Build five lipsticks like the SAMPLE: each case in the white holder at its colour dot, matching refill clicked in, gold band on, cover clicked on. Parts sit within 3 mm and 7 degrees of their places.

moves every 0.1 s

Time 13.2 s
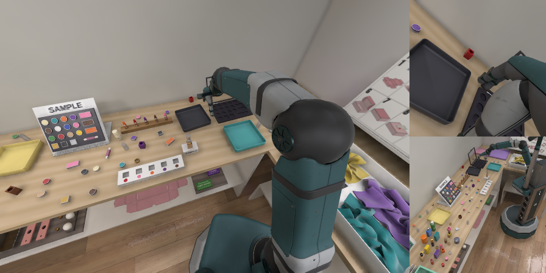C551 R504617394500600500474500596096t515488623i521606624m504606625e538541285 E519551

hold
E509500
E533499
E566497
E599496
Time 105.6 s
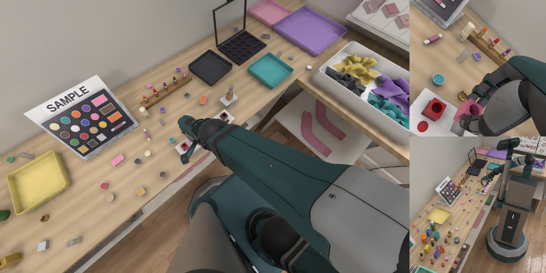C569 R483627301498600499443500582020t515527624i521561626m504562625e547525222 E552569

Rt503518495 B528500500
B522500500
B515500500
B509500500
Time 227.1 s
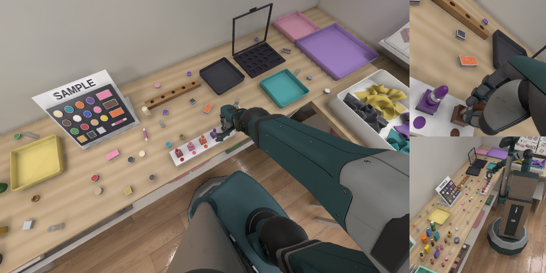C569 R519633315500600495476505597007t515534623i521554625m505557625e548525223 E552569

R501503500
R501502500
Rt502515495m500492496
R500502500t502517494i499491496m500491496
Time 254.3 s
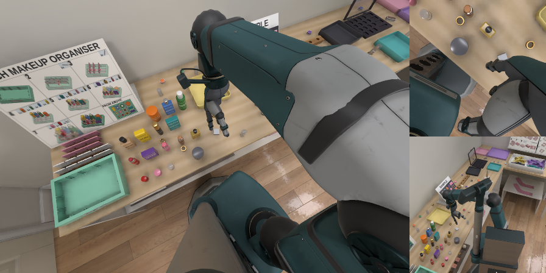C569 R511597292537547420481588543050t515521625i525632609m505540564e538529243 E552569

B500500575
R501500500499500500500 B500500569
B500500561
R501500500500500500500 B500500549
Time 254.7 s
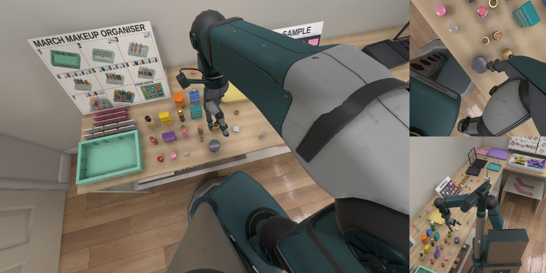C569 R511597292537547420481588542050t515521625i525632609m505540564e538529244 E552569

B500500537
B500500522
hold
hold
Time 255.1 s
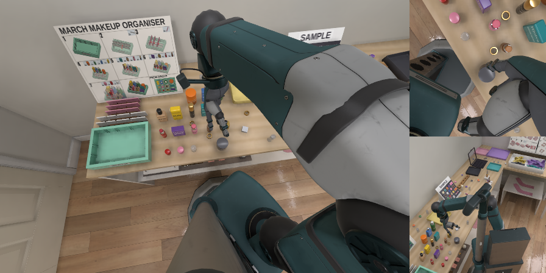C569 R511597292537547420481588543050t515521625i525632609m505540564e538529244 E552569

hold
R501500500
hold
hold
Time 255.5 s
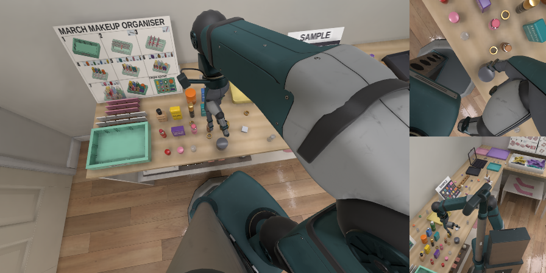C569 R511597292537547420481588543050t515521625i525632609m505540564e538529244 E552569

hold
hold
hold
Ri501503497
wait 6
R501503500501500501500
R501506500502500501500
R501508500504500502500
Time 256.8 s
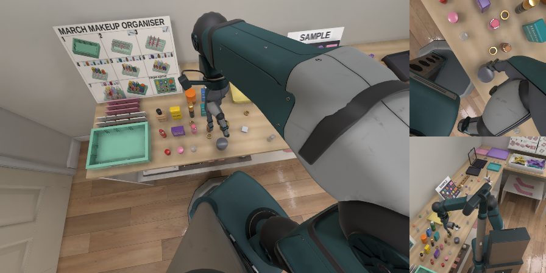C569 R512598292536548420480588544050t515521625i526633609m505540564e538528243 E552569

R501510501505501502500
R502512501506501503500
R502514501506500503500
R502516500507500503500
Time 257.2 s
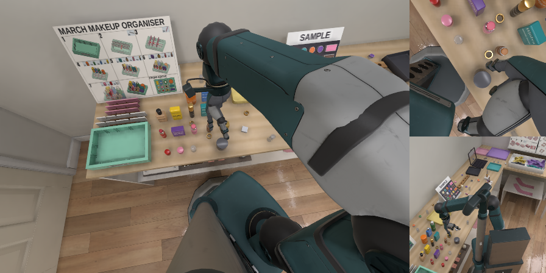C569 R512604292534555424477583551050t515521625i526633609m505540564e539528240 E552569

R502519500508501504500
R502521501509501504500
R501522502510501504500
R501523502510500504500
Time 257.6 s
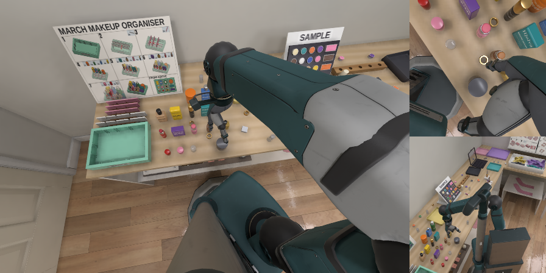C569 R513613293530566431474575561050t515521625i526633609m505540564e541527236 E552569

R501523502509500504500
R502523501507500503500
R502524500505501502500
R501522500
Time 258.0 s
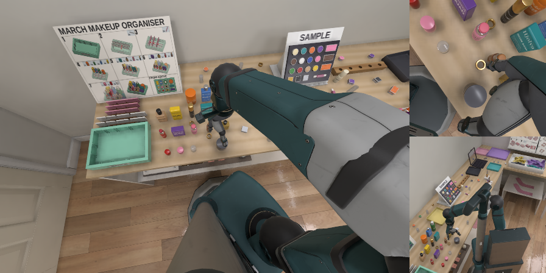C569 R513623294527574438471568568050t515521625i526633609m505540564e542526235 E552569

R500520499502500501500
R500517499
R500513498
R500511499501500500500
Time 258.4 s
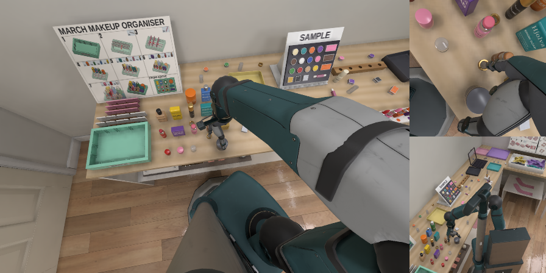C569 R513630294526575439470566569050t515521625i526633608m505540564e541527237 E552569

R500509499
R500506499
R500503499
hold
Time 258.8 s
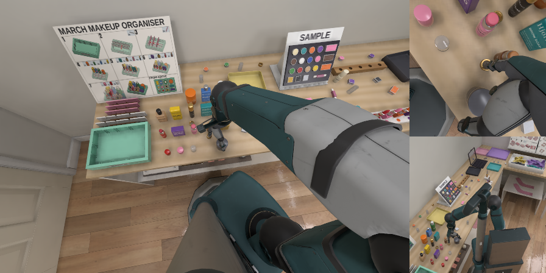C569 R513633293526575439470566569050t515521625i526633608m505540564e541527238 E552569

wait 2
R500500500
R499501500
hold
R499502500
R500502500
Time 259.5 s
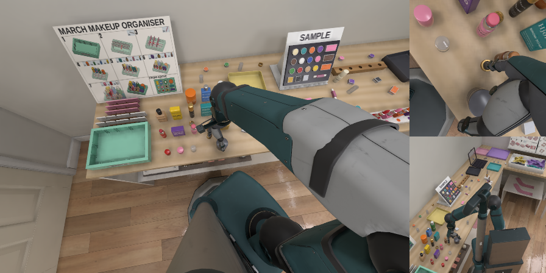C569 R513634294526575440470566569050t515521625i526633608m505540564e541527238 E552569

R500503501
R500503501
R500504500
R500503500
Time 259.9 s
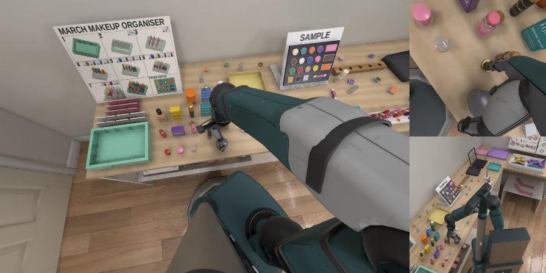C569 R513635294526575440470566569050t515521625i526633608m505540564e540527239 E552569

R499503500
R499503500
R500503500
R501502500
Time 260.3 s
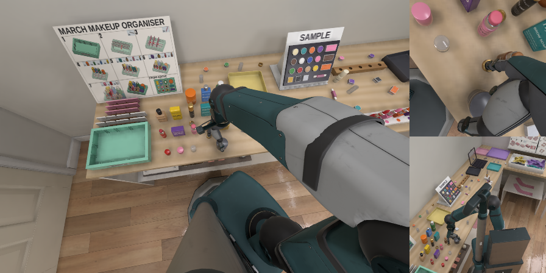C569 R512636294526575439470566569050t515521625i526633608m505540564e540527240 E552569

hold
hold
hold
R502500499
R503500499i500503497
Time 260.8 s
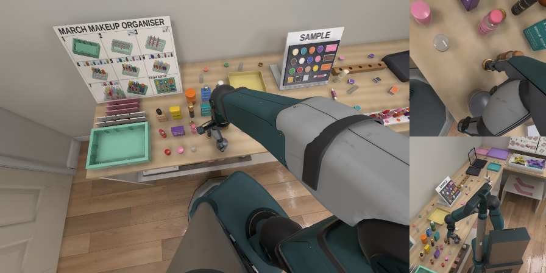C569 R513637294526575440470566569050t515521625i526633608m505540564e540527240 E552569

R505499499501501500500
R506499500500502500500
R507500500500503500500
R508501500500503500500
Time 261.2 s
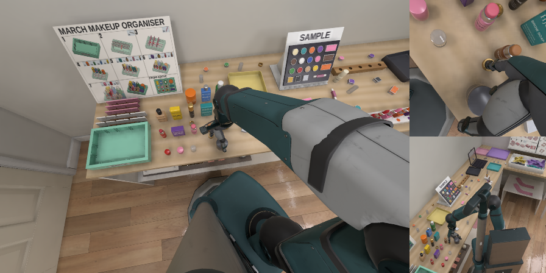C569 R515636294524575439472566570051t515521625i526633608m505540564e541527239 E552569

R510500499500503500500
R512500499500503500500
R513500500500504500500
R513500501500505500500
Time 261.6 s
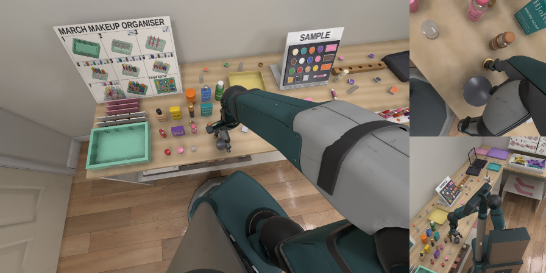C569 R520637293521576438475565571051t515521625i526633608m505540564e543527238 E552569

R512500501500505500500
R512500501500504500500
R512500501500504500500
R512499501500504500500
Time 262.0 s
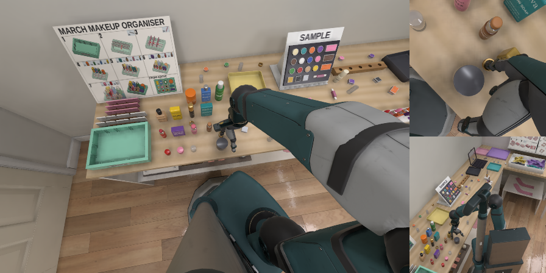C569 R524637294517576437480565573051t515521625i526633608m505540564e544527237 E552569

R512499499500505500500
R512499497500505500500
R513500496500504500500
R513501495500504500500
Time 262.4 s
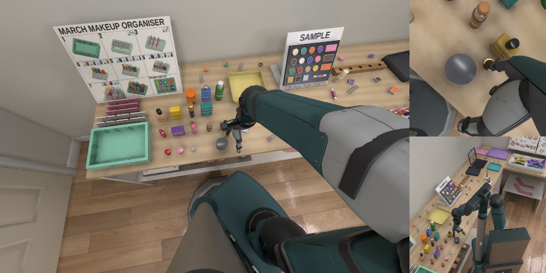C569 R530636293513576436485565574051t515521625i526633608m505540564e545526235 E552569

R513500494500504500500
R512499494500504500500
R512499494500504500500
R512499494500504500500
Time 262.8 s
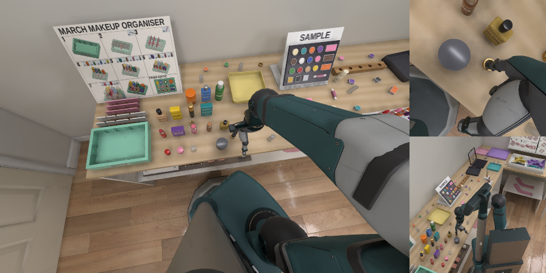C569 R536636291509576435490565575051t515521625i526633608m505540564e547526232 E552569

R510499494500504500500
R509500494500504500500
R508500495500504500500
R508499496500503500500
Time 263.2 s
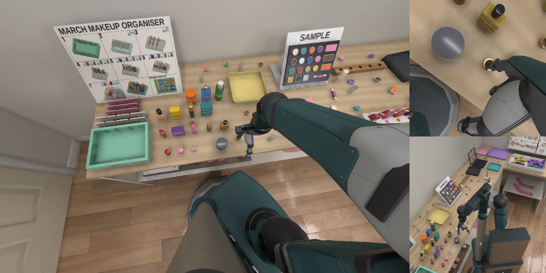C569 R540636288505576435495565576051t515521625i526633608m505540564e548525229 E552569

R507500496500502500500
R505501497500502500500
R504501497500502500500
R503500498
